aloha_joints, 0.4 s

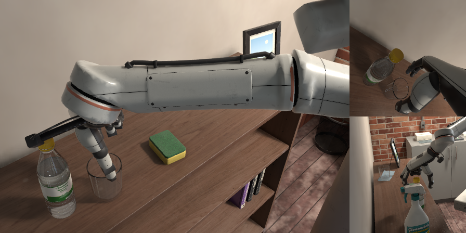R joints -87 7 91 -63 86 40, 217 538 1079, 8 -15 -99, 88 47 1, 102, tips 22 4 177, 34 128 178, 9 128 178, -14 58 93, -30 55 84. Torso joints 423. Camera -340 378 1631, 79 0 -62, 3 -100 3
[-1.514, 0.121, 1.592, -1.100, 1.493, 0.695, 0.75, 0.022, 0.004, 0.177, 0.034, 0.128, 0.178, 0.009, 0.128, 0.178, -0.014, 0.058, 0.093, -0.030, 0.055, 0.084, 0.423]

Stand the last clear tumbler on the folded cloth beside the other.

[-1.514, 0.130, 1.665, -1.088, 1.411, 0.780, 0.75, 0.021, 0.006, 0.177, 0.034, 0.127, 0.178, 0.009, 0.127, 0.178, -0.014, 0.058, 0.093, -0.030, 0.056, 0.084, 0.423]
